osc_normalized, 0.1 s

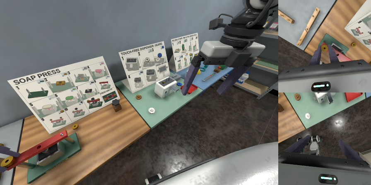R 321 -330 1047, 0 0 -100, -28 -96 0, 128. L 340 371 911, 0 0 -100, 89 -46 0, 29. Base. Camera 148 -25 1289, 68 -22 -70, -30 -95 0

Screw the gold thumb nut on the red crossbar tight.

[0.000, 0.000, 0.000, 0.000, 0.000, 0.000, -1.00, 0.000, 0.000, 0.000, 0.000, 0.000, -0.298, 1.00, 0.000, 0.000, 0.000]
